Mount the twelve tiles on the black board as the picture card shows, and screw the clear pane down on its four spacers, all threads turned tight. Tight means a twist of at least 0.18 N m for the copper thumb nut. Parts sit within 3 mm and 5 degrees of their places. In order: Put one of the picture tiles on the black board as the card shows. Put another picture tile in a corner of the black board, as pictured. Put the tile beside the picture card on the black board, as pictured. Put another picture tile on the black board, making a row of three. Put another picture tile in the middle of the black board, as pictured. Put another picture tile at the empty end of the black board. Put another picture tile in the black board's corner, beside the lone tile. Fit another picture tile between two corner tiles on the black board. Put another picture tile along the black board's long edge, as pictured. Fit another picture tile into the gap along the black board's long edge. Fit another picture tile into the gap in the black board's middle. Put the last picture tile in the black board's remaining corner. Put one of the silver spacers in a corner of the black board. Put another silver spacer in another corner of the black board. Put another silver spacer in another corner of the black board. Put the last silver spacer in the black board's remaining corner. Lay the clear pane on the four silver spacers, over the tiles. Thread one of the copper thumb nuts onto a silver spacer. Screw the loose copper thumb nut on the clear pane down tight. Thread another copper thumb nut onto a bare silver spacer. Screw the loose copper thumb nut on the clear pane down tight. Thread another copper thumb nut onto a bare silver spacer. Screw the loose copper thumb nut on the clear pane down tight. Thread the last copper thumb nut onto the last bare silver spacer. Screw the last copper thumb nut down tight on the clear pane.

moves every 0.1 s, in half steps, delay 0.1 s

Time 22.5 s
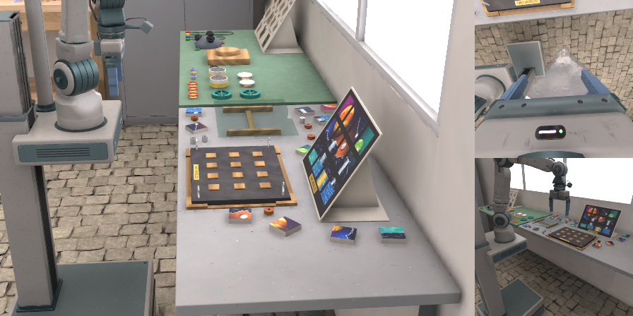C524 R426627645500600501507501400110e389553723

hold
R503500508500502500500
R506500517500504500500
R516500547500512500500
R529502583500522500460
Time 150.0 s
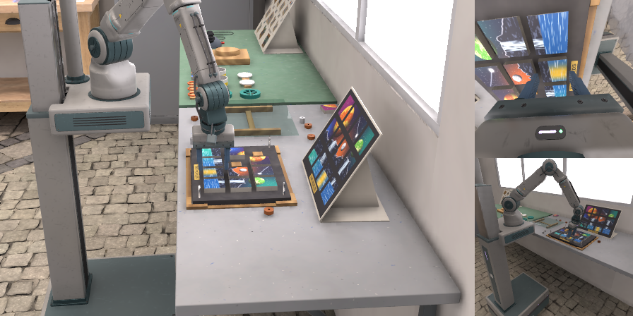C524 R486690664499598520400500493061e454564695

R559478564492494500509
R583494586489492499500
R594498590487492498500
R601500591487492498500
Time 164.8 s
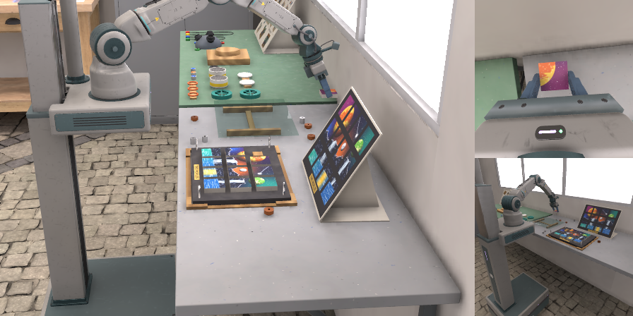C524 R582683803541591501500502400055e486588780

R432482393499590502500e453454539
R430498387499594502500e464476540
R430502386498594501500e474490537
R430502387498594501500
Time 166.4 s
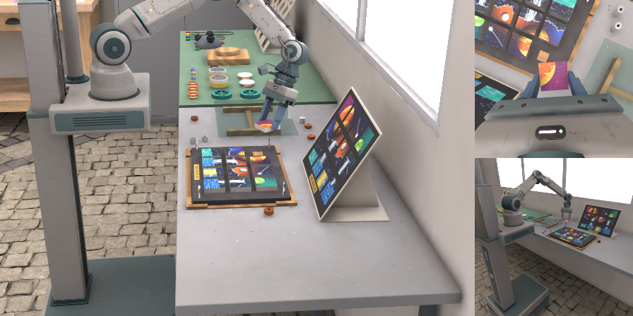C524 R524680711465591480454501589055e485581773

R467542441500562500500
R481552466500538500500
R492546488500518500500
R499530498500506500500
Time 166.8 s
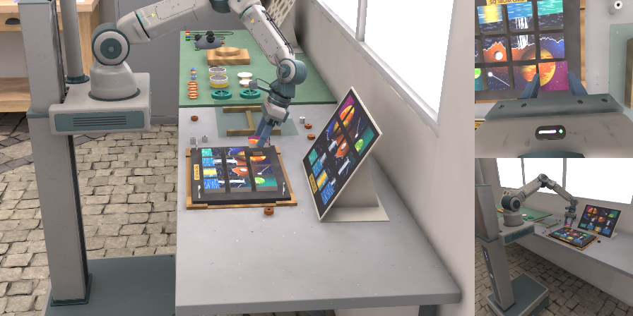C524 R517689701459591495491501600055e491588760

R500514500
hold
R498502499
hold
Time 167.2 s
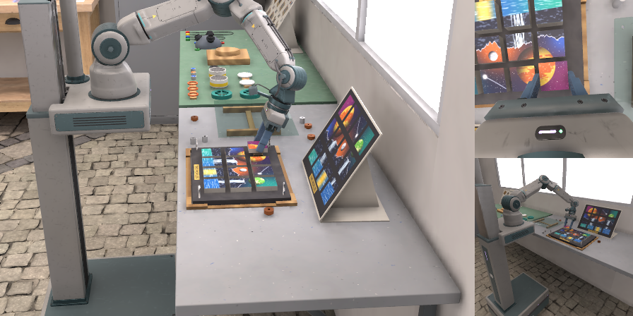C524 R517692701459591496492501600055e492591758

R500500500
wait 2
R502508499
R502516499
R502520499
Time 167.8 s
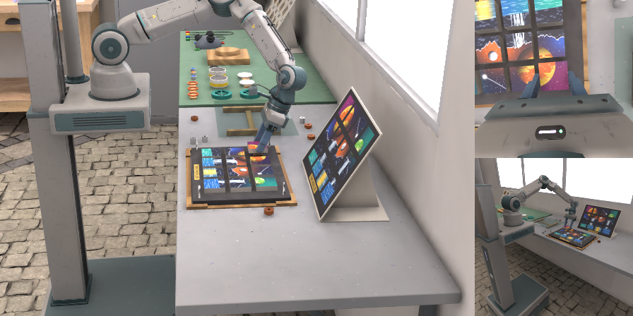C524 R518692701459591496492501600055e492591758

R500518500
R500514500
R500510500
R500506500
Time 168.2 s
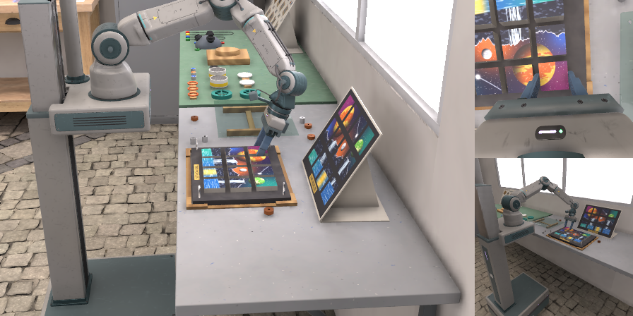C524 R518696701459591496492501600055e493593758

R500504500
hold
hold
R500504500500500500515
R500504500500500500506
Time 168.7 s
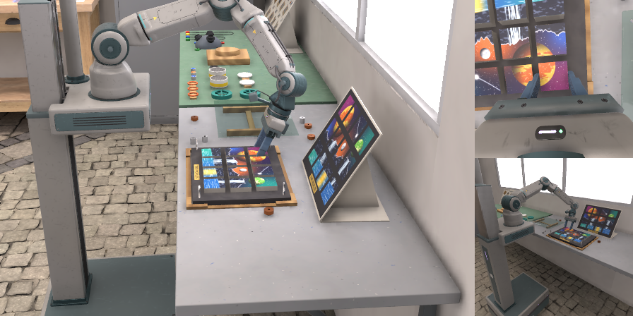C524 R518697700459591496492501600055e494594758

hold
hold
hold
hold
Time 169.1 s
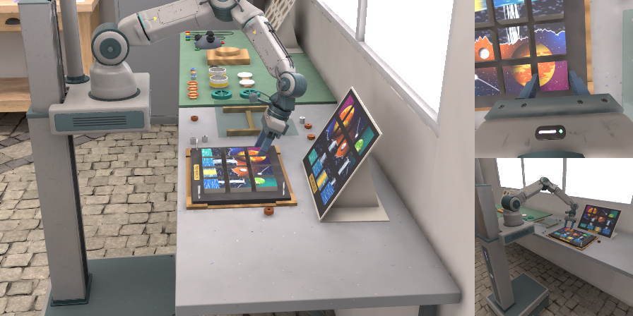C524 R518697700459591496492501600061e494594758

R498486501
R499468502
R504448507500498500500
R510440518499490498500
R524454545502470493500
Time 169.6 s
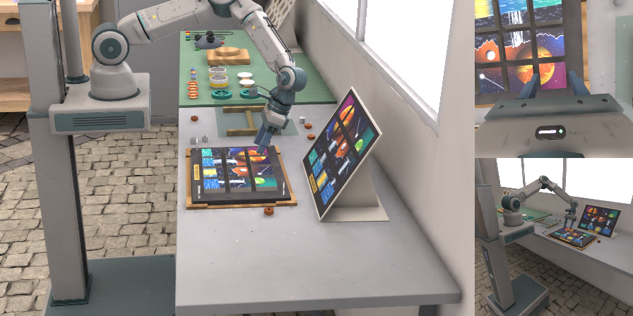C524 R518691701460591496492501600061e492590759

R538476576503450489473
R552494603504436486500
R561502617506428486500
R564502621510424486500
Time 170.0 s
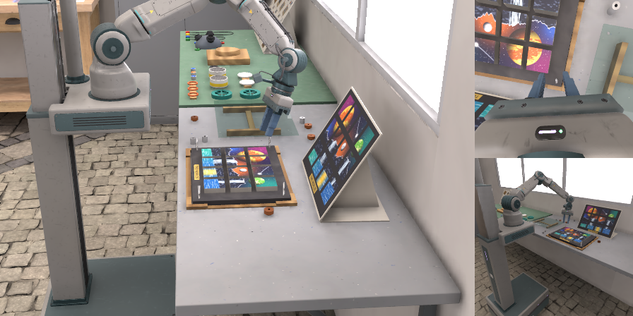C524 R525685715469594486461501592034e486582770

R563502619512424486500
R563502617513424488500
R561504617514424490500
R563504617516424491500
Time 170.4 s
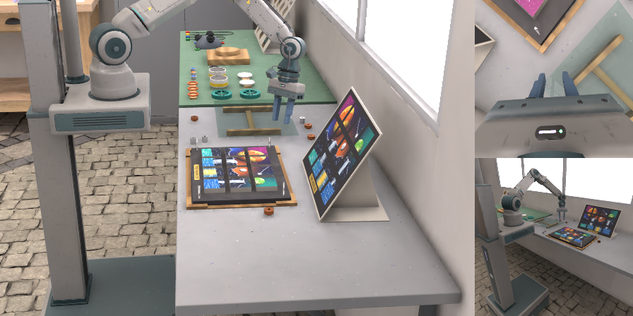C524 R538686740488598482419501558034e480577779

R563504617519424494500
R562504613518424497500
R560504607516426499500
R547512586515436502500
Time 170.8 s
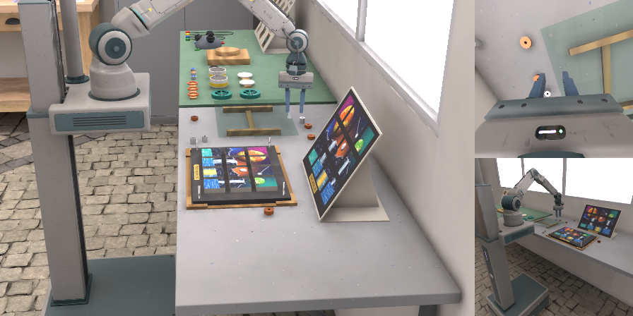C524 R551686764500600490400501507034e480577780

R533520561513448502500
R518528532509468501500
R508528512506486500500
R501522502502496499500
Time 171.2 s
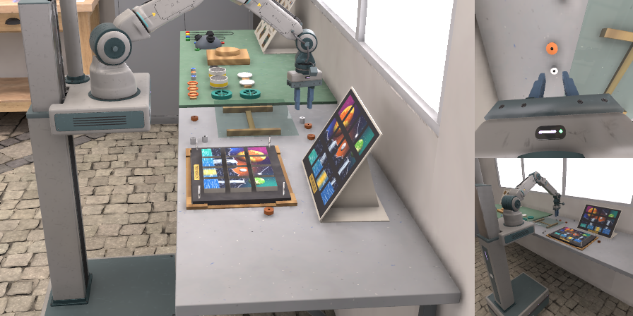C524 R559690778501600499405500469034e485584778

R499512498
R499504498500500500500
hold
hold
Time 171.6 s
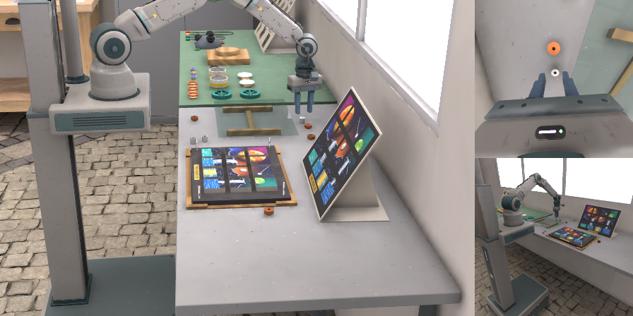C524 R559693779501600500405501468034e486585778

R496510499
R494518500
R496526499
R500528500
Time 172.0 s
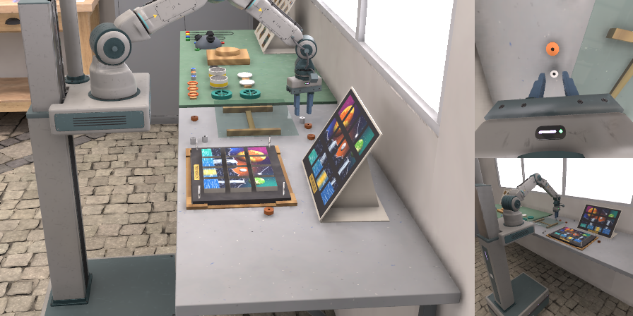C524 R558695779501600500405501468034e486586778

R502528499
R500524500
R500516500
R500508500
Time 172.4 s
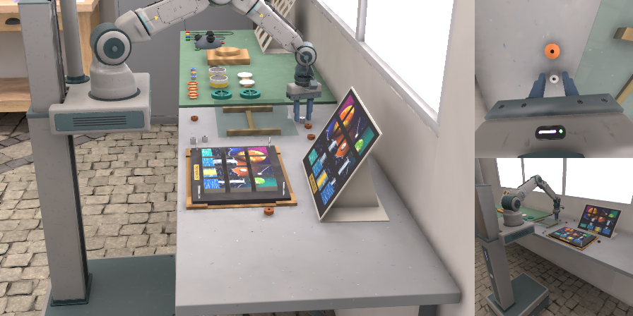C524 R558701778501600500405501468034e487589778

hold
hold
R498500501500500500476
hold
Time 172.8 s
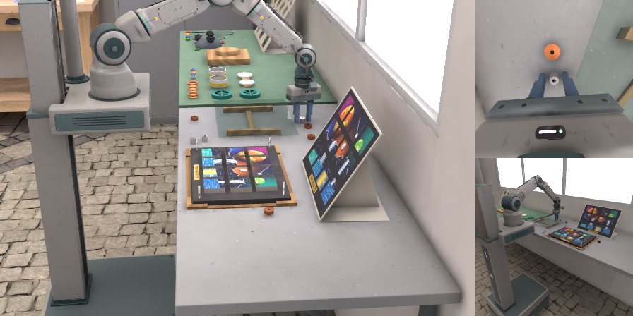C524 R558702779501600500405501468034e488590778

hold
hold
hold
hold
R500482500500500500490
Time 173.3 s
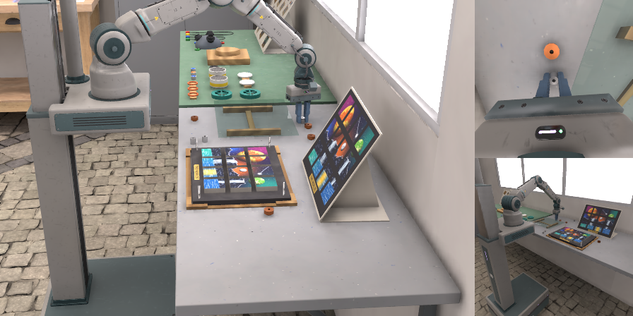C524 R558702779501600500405501468016e488590778

R501458498
R498430492500498500500
R494416479500496500500
R490418447500488500500
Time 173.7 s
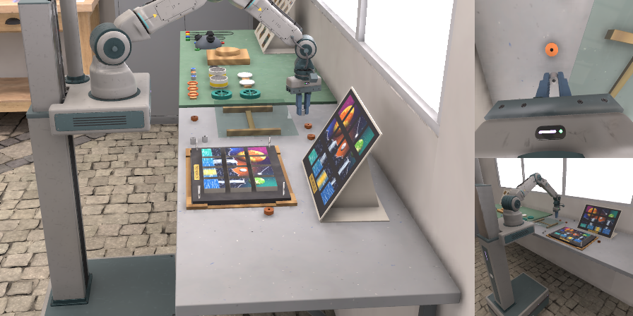C524 R558692778501600500406501467016e486585777

R484432413500482500500
R483460388501476502500
R480484379501472502500
R477500371500470500500
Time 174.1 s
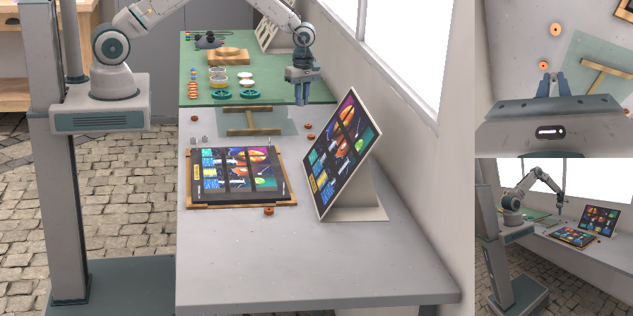C524 R555680759501600500411501454016e482573768

R476500367500470500500
R474498366498470501500
R472500368498472501500
R471500365500472500500
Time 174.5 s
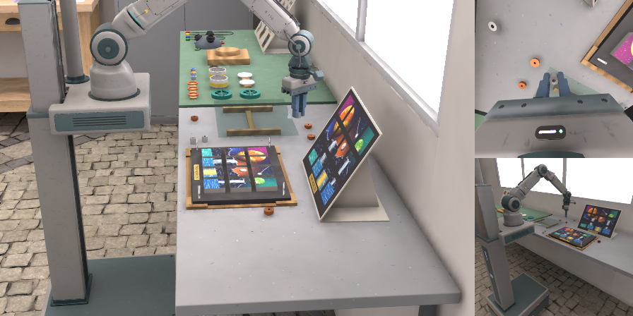C524 R550680732501600500423501436016e481569752

R474500361500470500500
R478502360500470500500
R482504365500470500500
R481502368500472500500
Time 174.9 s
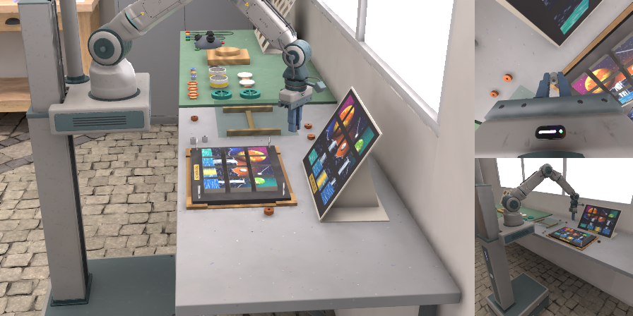C524 R545680703501600501439501421016e480569734

R479498368500472500500
R477498369500470500500
R477498369500470500500
R477500369499470498500
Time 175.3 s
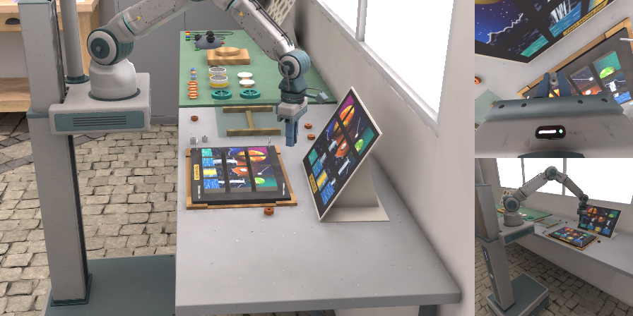C524 R540680676500600501457501410016e478573717

R479500368498472499500
R478500373498472501500
R478502379500472500500
R483510403500474500500
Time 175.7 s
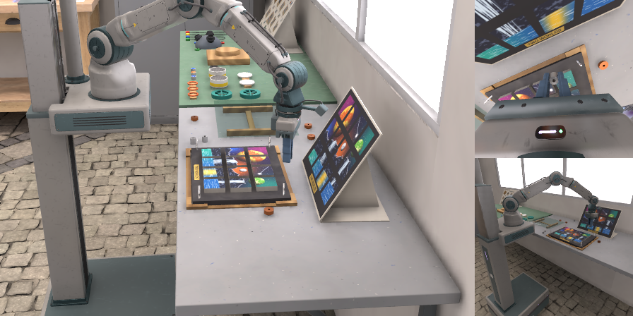C524 R535680649500600501477501403016e475582701

R489518430499480498500
R495526464498488501500
R498526488
R499520498500498500500
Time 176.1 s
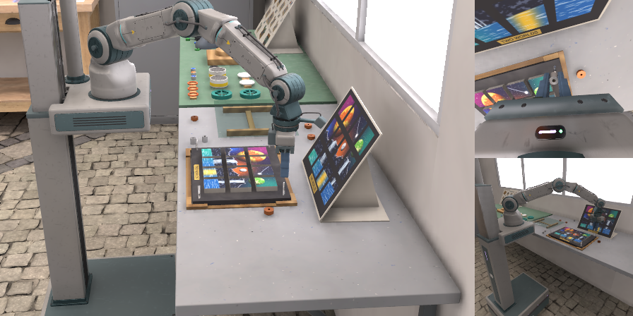C524 R533684636500600501489501401016e473592691

R500508500
hold
hold
R500500500
hold
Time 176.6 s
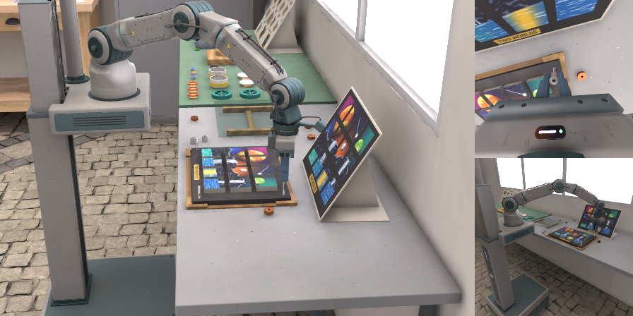C524 R533686636500600501489501401016e473594691

hold
R500506500
R500510500
R500516500
R498516501
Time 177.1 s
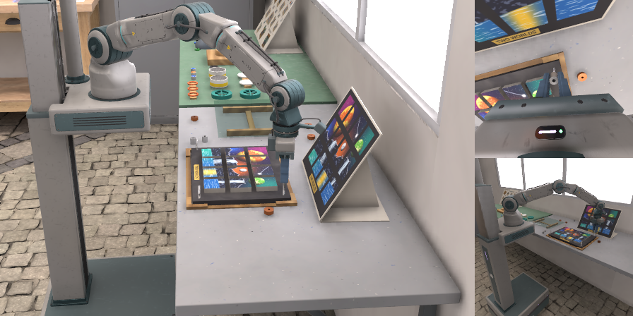C524 R533688636500600501489501401016e473594690

R498512501
R500506500
hold
hold
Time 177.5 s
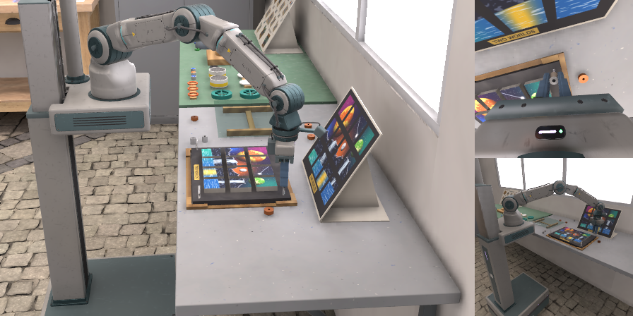C524 R533690636500600501489501401016e473596690

hold
R500508500
R498518501
R501526502
R501526502
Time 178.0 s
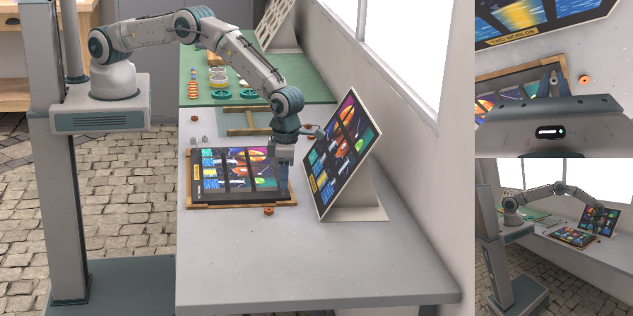C524 R533692636500600501489501401016e474597690

R501524502
R500518500
R500512500
hold
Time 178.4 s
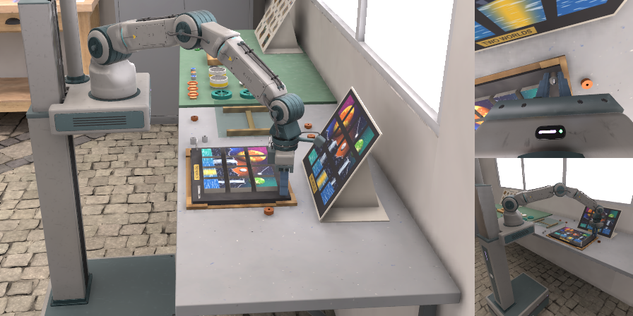C524 R533697636500600501489501401016e474600689

hold
hold
R500500500500500500515
R500500500500500500514
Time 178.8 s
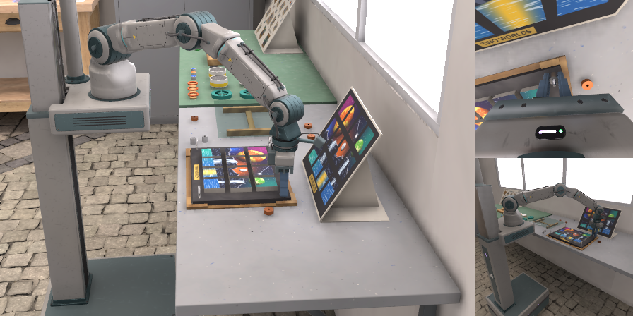C524 R533697636500600501489501401017e474600689

hold
hold
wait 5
R500482500
R499458498
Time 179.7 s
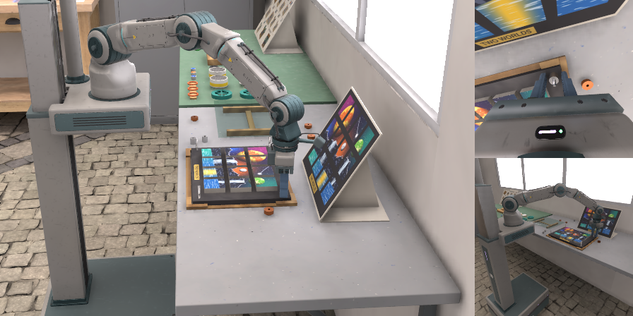C524 R533697636500600501489501401030e474600689

R498428501
R499410504
R505400522499498498500
R512402546501498496504
